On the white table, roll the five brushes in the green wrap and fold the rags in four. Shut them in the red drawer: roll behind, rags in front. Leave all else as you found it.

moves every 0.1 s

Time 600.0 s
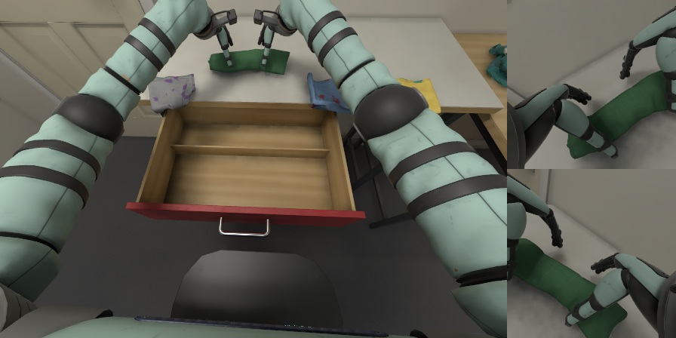C564 R505587392469595500494498600080t513490603i518587605m503590605e551556300 L481586388530595504507502400081t513511603i518411604m503410605e427562303 E503550

R501505498 L500505498
R501509498 L500508499
R501510497 L499509499
R501509497 L499508498
R501506497 L500506498
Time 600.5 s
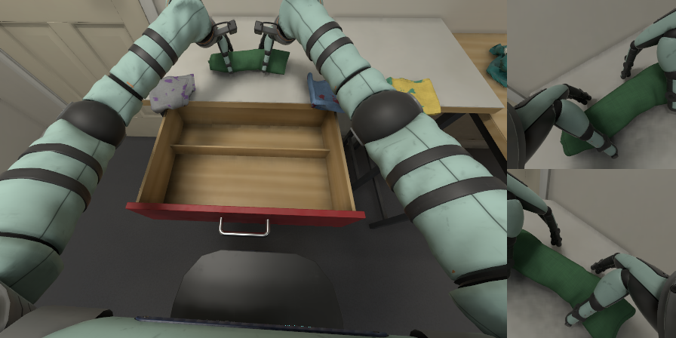C564 R505592392469595499494499600080t513490603i518587605m503590605e551558299 L481591388531595504507502400081t513511603i518411604m503410605e427564302 E503550

R501504497 L500505498
R500504497 L500504499
R500503497 L501503499
hold
hold
R501499497
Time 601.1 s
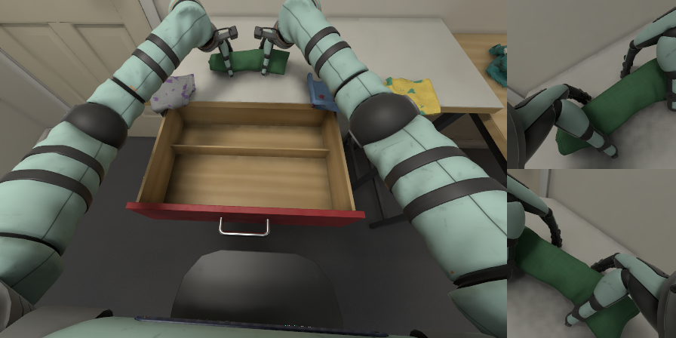C564 R505594392469595500494498600080t513490603i518587605m504590605e550559299 L481593388530595504507502400081t513511603i518411604m503410605e427566302 E503550

hold
Rt500504501i499500500 Lt500497501i500504501m500501500
Rt500503501i500499500m500495500 Lt500493502i500507502m500502500
Rt500506501i500496500 Lt500497501i500506501
Ri500496500 Lt500495500m500505500
Rm499494500 Lm500506500
